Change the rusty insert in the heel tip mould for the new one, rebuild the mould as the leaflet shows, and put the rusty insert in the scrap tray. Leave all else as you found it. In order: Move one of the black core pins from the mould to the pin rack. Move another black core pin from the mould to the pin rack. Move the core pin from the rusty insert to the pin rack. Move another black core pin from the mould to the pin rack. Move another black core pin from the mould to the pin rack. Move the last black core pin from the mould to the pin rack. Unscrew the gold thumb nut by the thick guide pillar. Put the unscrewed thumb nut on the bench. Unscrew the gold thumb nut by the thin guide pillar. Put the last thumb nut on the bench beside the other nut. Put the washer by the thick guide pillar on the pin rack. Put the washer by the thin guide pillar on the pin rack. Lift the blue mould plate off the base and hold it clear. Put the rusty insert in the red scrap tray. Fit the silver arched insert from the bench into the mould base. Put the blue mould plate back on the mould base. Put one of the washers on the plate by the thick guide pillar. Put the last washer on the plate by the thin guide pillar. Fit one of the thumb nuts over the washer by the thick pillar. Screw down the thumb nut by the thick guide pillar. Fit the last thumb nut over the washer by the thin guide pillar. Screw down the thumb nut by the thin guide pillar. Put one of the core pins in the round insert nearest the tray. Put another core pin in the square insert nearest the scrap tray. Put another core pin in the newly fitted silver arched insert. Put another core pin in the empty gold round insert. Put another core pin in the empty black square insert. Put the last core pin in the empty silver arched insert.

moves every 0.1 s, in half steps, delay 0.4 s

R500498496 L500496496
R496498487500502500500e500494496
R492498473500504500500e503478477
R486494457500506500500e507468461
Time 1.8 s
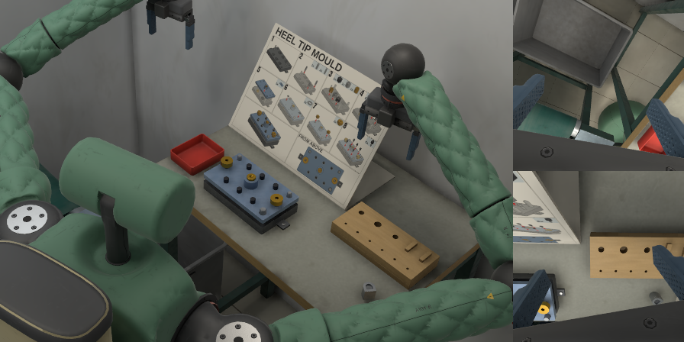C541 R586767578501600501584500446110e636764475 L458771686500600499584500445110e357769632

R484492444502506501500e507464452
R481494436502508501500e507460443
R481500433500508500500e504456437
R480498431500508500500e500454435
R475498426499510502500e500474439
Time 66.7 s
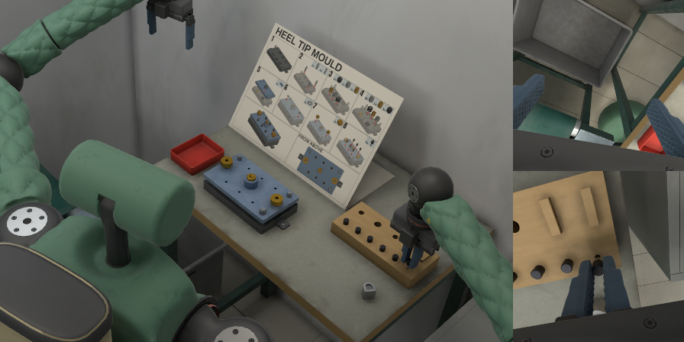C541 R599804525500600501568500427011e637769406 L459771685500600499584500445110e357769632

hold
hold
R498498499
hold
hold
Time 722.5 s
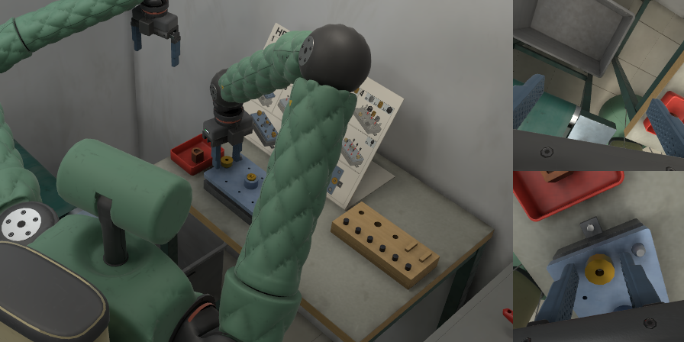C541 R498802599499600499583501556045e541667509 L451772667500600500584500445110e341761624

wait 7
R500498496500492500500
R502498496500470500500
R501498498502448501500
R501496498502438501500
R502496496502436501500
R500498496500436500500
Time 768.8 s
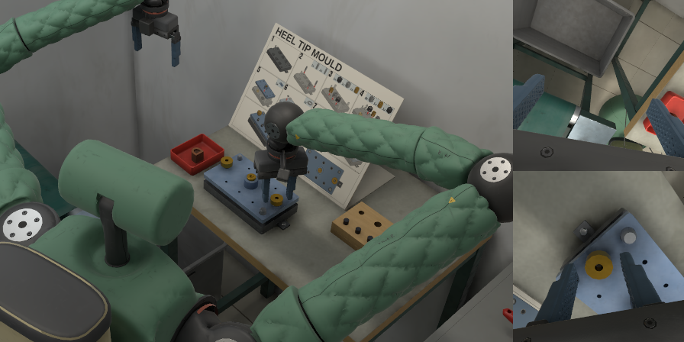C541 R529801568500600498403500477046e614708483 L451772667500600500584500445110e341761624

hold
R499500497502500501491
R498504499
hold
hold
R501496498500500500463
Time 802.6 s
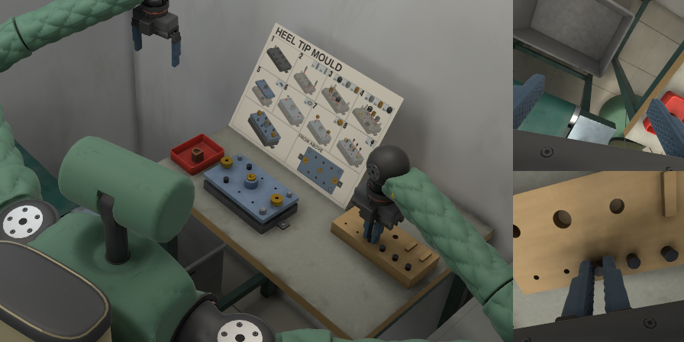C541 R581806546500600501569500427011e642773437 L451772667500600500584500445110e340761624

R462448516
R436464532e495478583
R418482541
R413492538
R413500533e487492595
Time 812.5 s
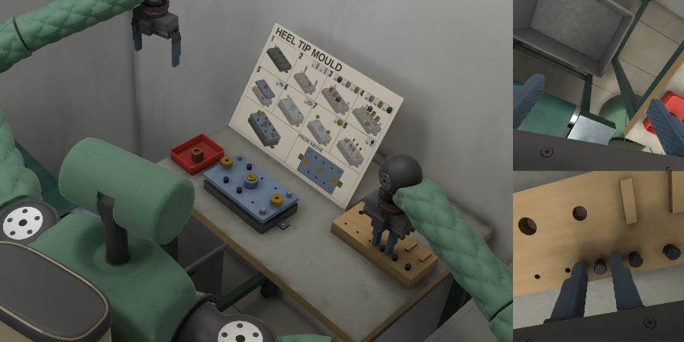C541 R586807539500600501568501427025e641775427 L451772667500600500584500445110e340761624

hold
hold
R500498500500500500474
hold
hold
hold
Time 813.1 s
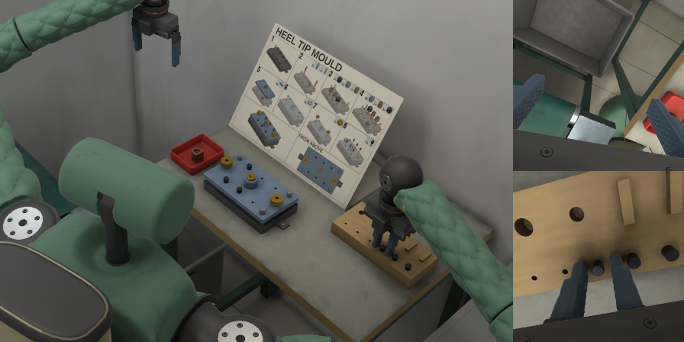C541 R587808539500600501568501427025e641775427 L451772667500600500584500445110e340761624

hold
R499496497
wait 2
R499492497
R501486498
R499476497
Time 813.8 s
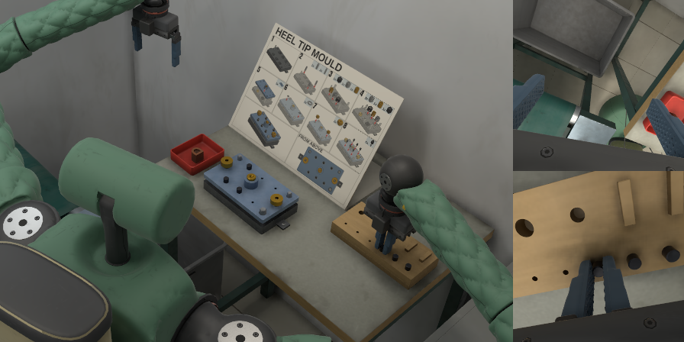C541 R587808539500600501568501427011e641775427 L451772667500600500584500445110e340761624

R497466496
R498448499e501480519
R494438503 Le511506506
R472446519e501478555
R447464538
R430472552
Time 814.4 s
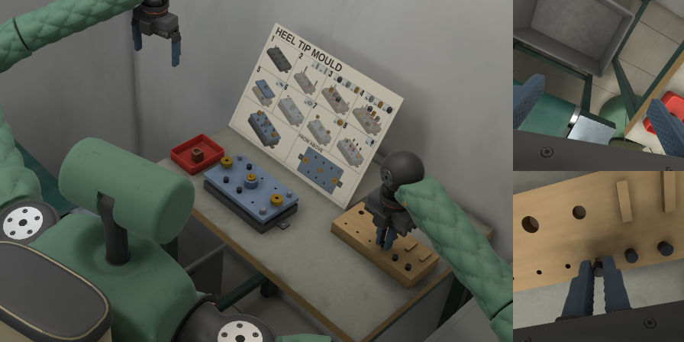C541 R587803539500600501568501427011e641774427 L451772667500600500584500445110e340761624

R427490554
R426496556500500500500e492488606
R428496555
R428498552
R428502552
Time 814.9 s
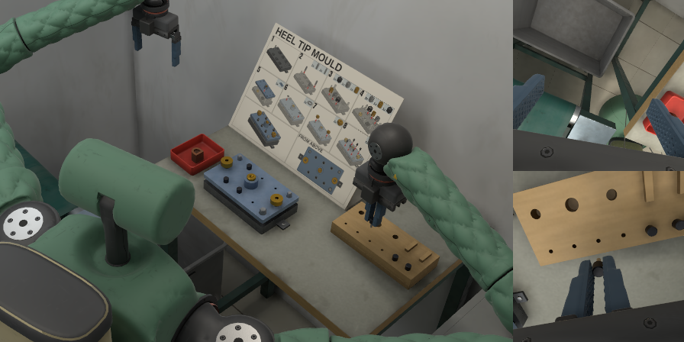C541 R575792548501600501568500427011e641768448 L451772667500600500584500445110e340761624

R427500554e475492600
R429498553
R425496553
R427494550
R426496551e460492594
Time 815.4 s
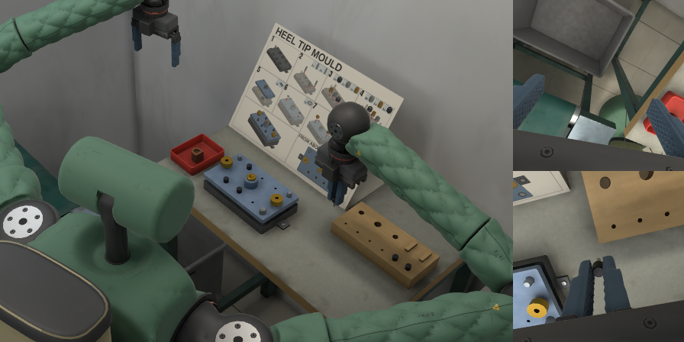C541 R556792563501600500568500427011e637764474 L451772667500600500584500445110e340761624

R428498551
R428496552500498500500
R428498551
R438504545
R452514536
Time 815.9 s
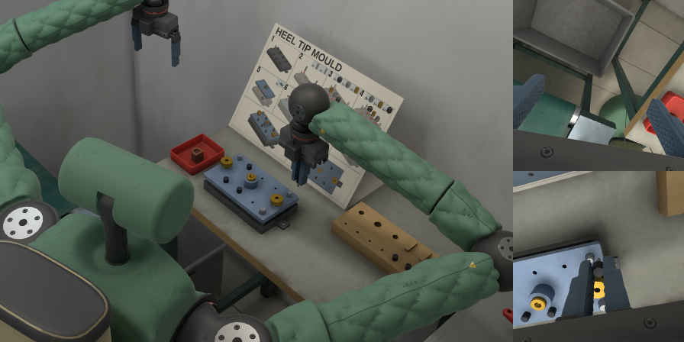C541 R537792578501600500568500427011e627761498 L451773667500600500584500445110e341762624

R471524521e481512533
R487530507
R498524499
R501518498
R501508498
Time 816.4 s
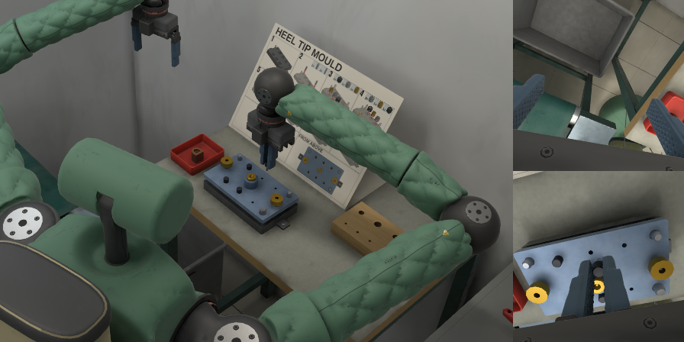C541 R520794591501600500569499427011e618761515 L451772667500600500584500445110e341762624

hold
hold
hold
hold
hold
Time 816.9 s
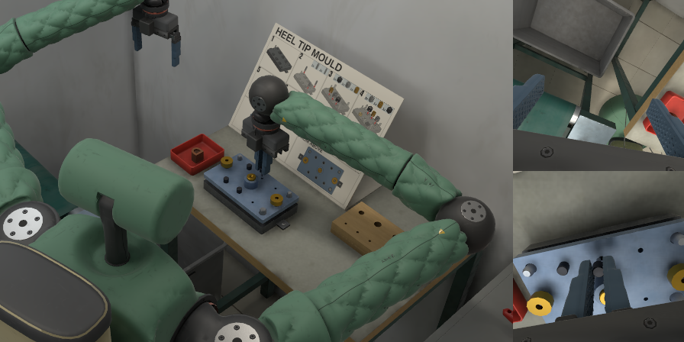C541 R520800591501600500569500427011e618763515 L451772667500600500584500445110e341762624

R502496496
R503496495
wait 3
R500498496
R501500494
hold
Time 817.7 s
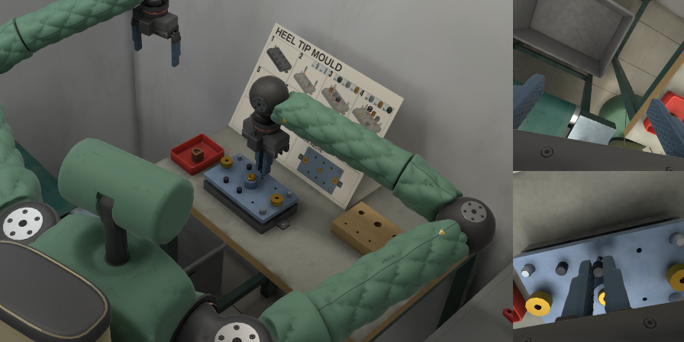C541 R520799591501600500569500427011e618763515 L451772667500600500584500445110e341762624

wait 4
R500498496
R500500496
R500502496
R500506496
R500506496
R501498498
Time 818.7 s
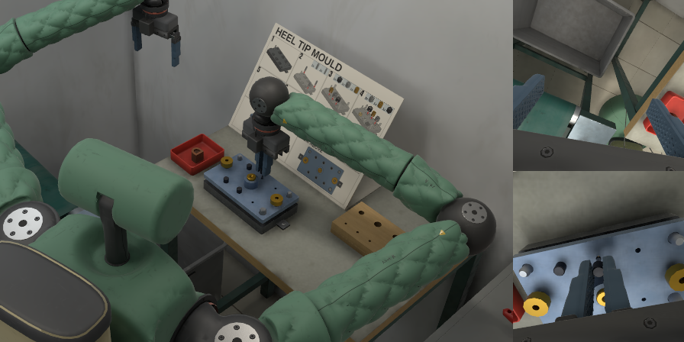C541 R520800590501600500569500427011e619763514 L451772667500600500584500445110e341762624

R500494496
R500494496
hold
hold
hold
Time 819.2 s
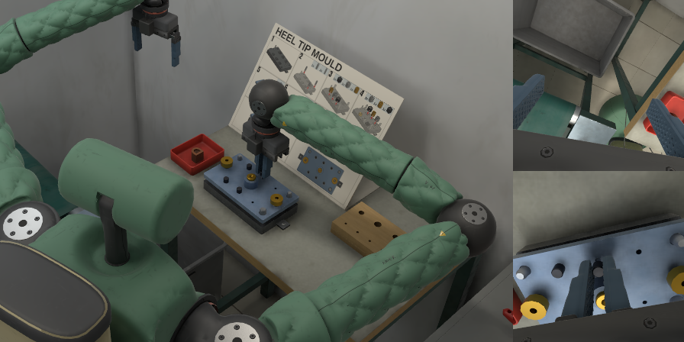C541 R520801590501600500569500427011e619764514 L451772667500600500584500445110e341762624

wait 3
R501498498
hold
R499502497
R499504497
R499506497
R500508496
R500508496
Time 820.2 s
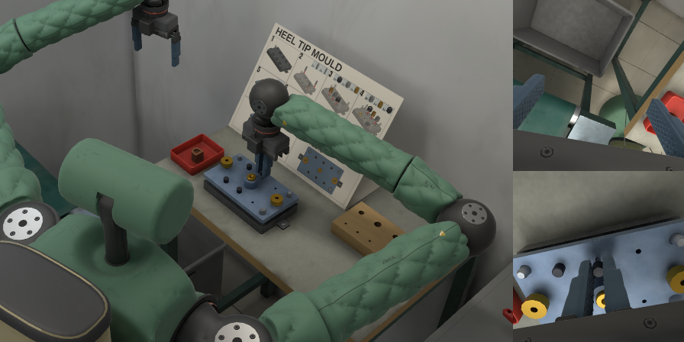C541 R520801590501600500569500427011e619764514 L451772667500600500584500445110e341762624

R500506496
R500502496
R500500496
hold
hold
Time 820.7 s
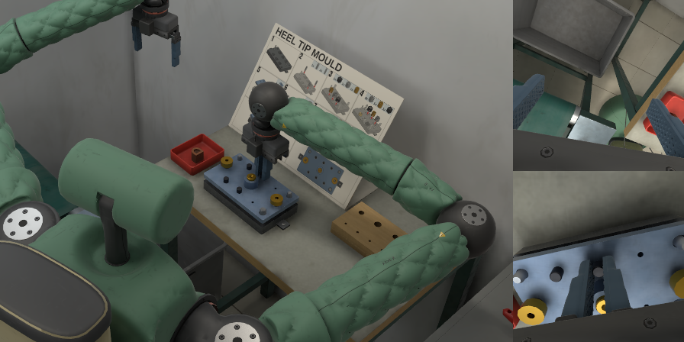C541 R520803590501600500569500427011e619766514 L451772667500600500584500445110e341762624

R500498496500500500514
hold
hold
hold
hold
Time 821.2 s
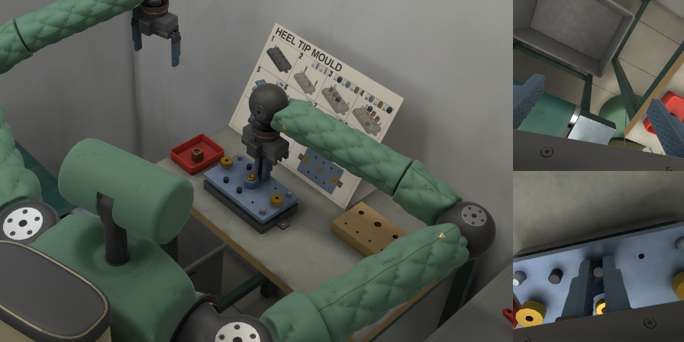C541 R520804590501600501569500427011e619766514 L451772667500600500584500445110e341762624

hold
R501490498
R501480498
R502466496
R506456492
R527460474
R550472456
R566482442
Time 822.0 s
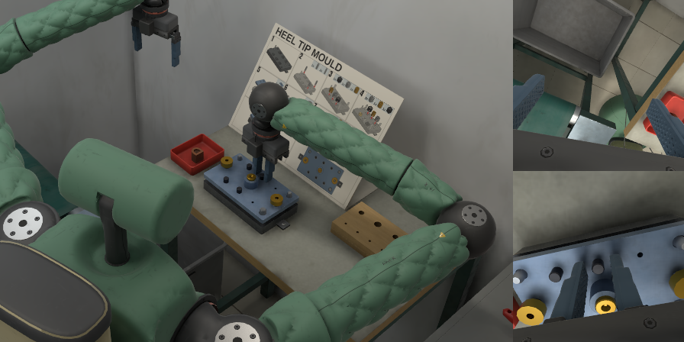C541 R520802590501600500569500427025e619764514 L451772667500600500584500445110e341762624

R574490437e545508418
R575500438
R574500444500500500500
R573500441
R573498439e534512409
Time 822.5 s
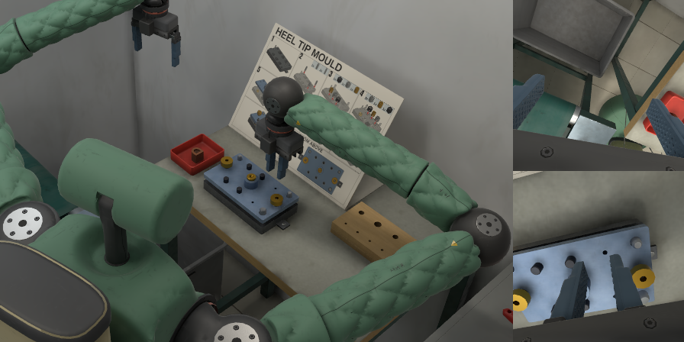C541 R529794582501600501569500427025e625762504 L451772667500600500584500445110e341762624

R570496439
R572494440
R573494443
R572496445
R573498446e513510410
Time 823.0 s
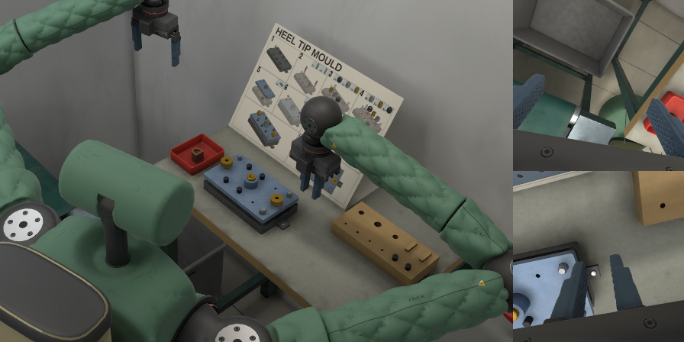C541 R551795565501600501569500427025e637765474 L451772667500600500584500445110e341762624

R572498445 Le509500505
R573496443
R575496442
R575504442
R572506445
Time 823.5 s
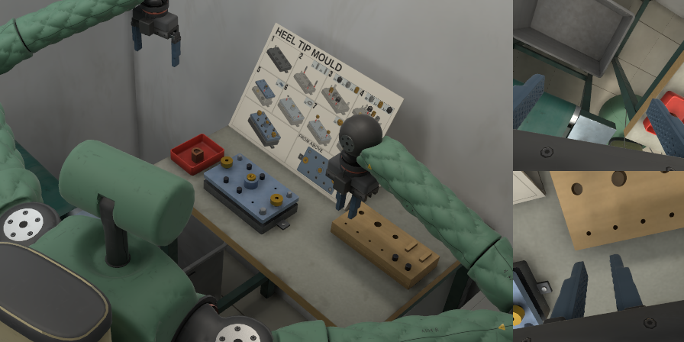C541 R568794552501600501569500427025e641768453 L451772667500600500584500445110e341762624

R558522454
R544538464
R522548480
R505546491
R497536496e499508497
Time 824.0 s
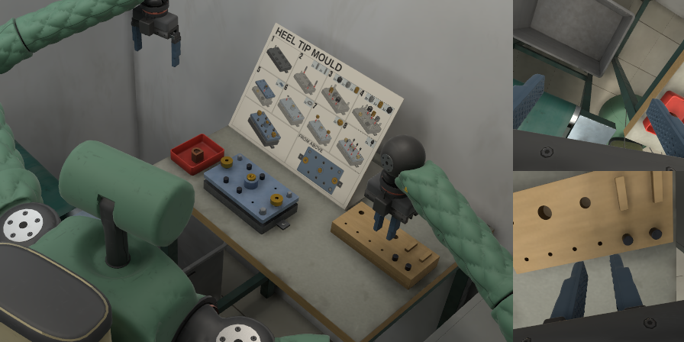C541 R589795536500600501569501427025e641772423 L451772667500600500584500445110e341762624

R499520497 Le509502505
R499506497e502504505
hold
hold
hold
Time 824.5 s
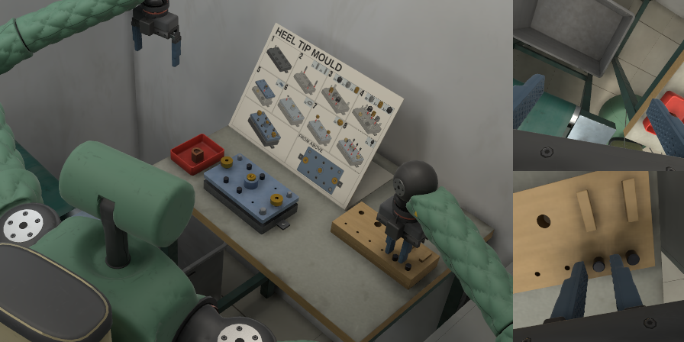C541 R593806532501600501569500427025e640775418 L451772667500600500584500445110e341763624

hold
hold
R498498499
R497498501
hold
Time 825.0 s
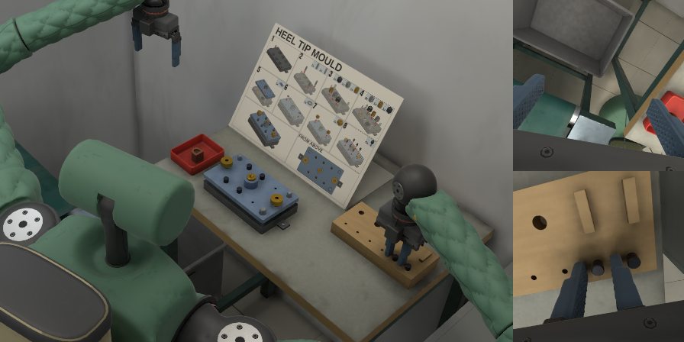C541 R593808532501600501569500427025e640775417 L451772667500600500584500445110e340761624

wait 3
R500496496
hold
hold
R499498497500502500474
hold
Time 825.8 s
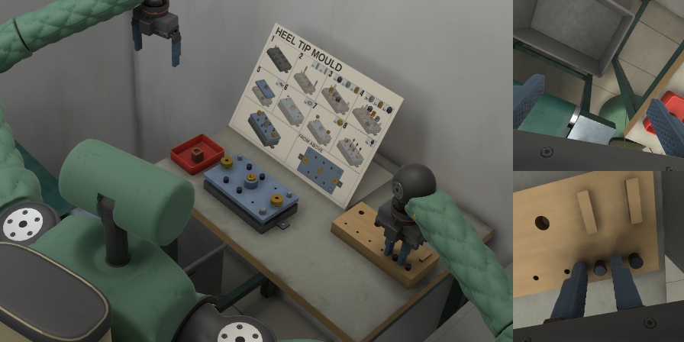C541 R593808533501600501569500427025e640775418 L451772667500600500584500445110e340761624

hold
hold
hold
hold
hold
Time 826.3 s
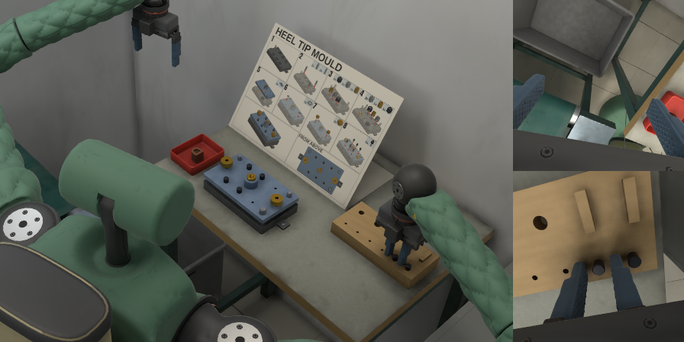C541 R593807532501600501568500427013e640775417 L451772667500600500584500445110e340761624

hold
R501492498
R501484498
R501472498
R501462498
R501446498
R494438499
R468446513
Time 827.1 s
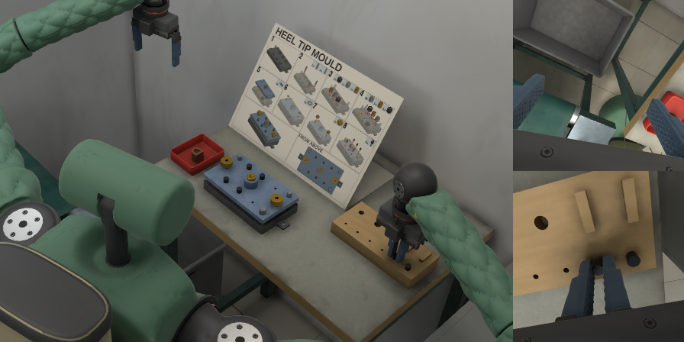C541 R593806532501600501568500427011e640774418 L451772667500600500584500445110e340761624

R438460528e507480573
R419476539500498500500
R413488541
R412494540
R409500536
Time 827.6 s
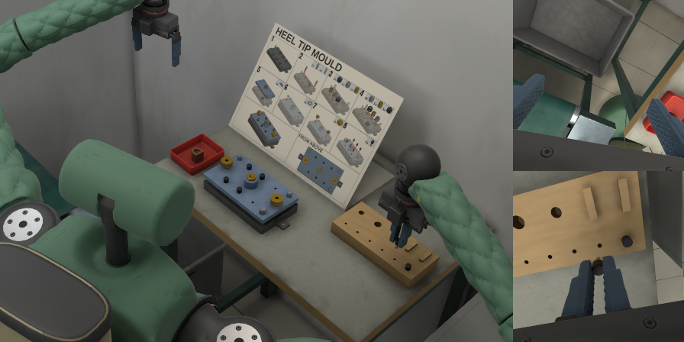C541 R591794533501600501568500427011e640771422 L451772667500600500584500445110e340761624

R412500535e494488598
R413498536
R417498538502500501500
R419500539
R417496538e478488599
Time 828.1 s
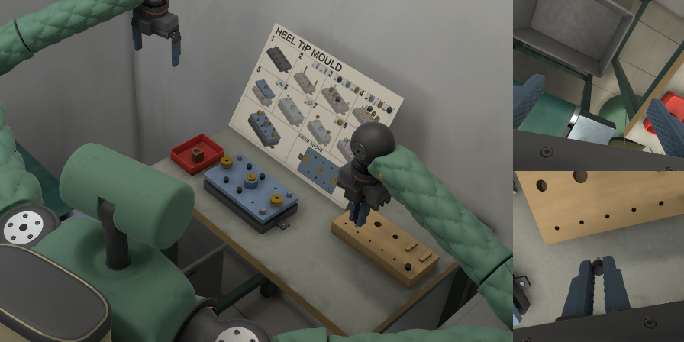C541 R566791545501600501569500427011e641766452 L451772667500600500584500445110e341762624

R419496534
R417496533
R416498535e465490597
R416498535
R416500535
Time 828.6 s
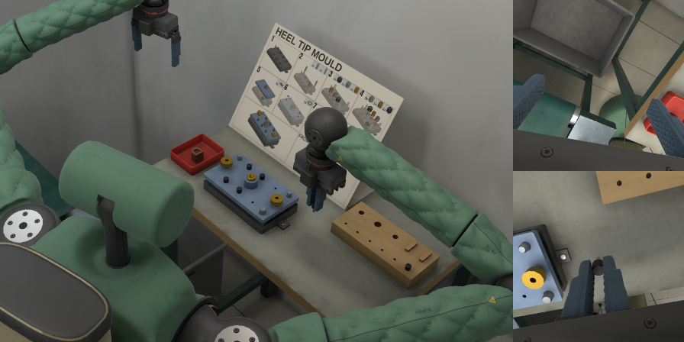C541 R544791556501600501568500427011e635761478 L451772667500600500584500445110e341762624

R427506532
R440512528e466502566
R463524515
R483530502
R497526496
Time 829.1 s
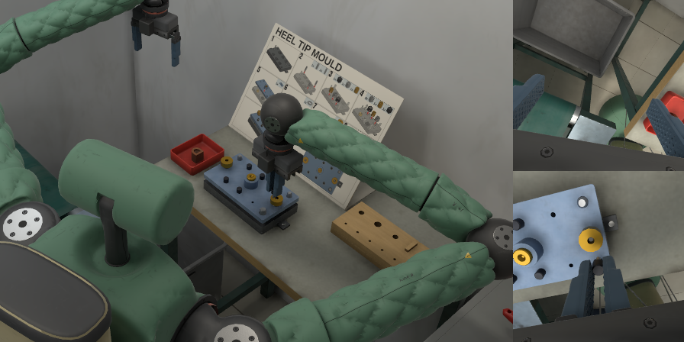C541 R521792566501600501569500427011e625758502 L451773667500600500584500445110e341761624

R501514498
R501506498
hold
hold
hold
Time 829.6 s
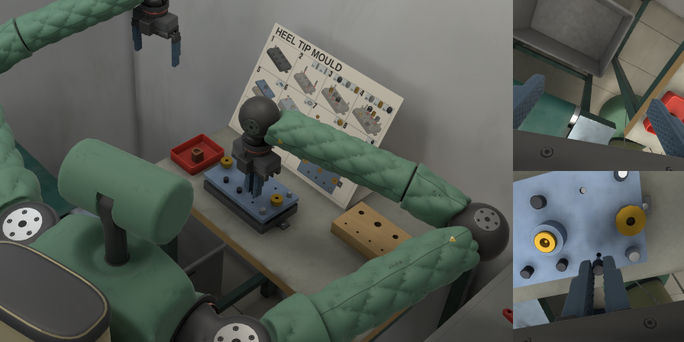C541 R515798569501600501568500427011e623761507 L451772667500600500584500445110e341761624

hold
hold
hold
R502498496
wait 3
R497500496
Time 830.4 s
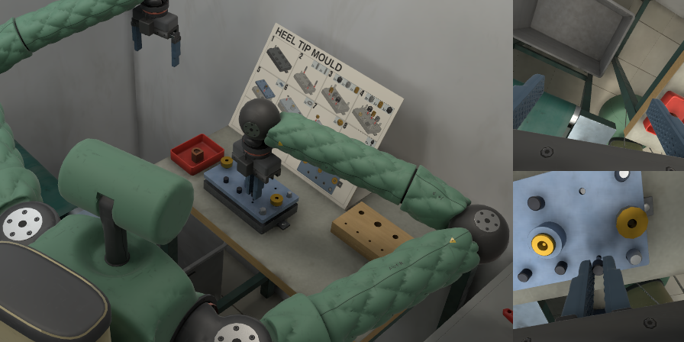C541 R515799570501600501569501427011e623761507 L451772667500600500584500445110e341761624

R494502495
hold
hold
hold
hold
R503496495
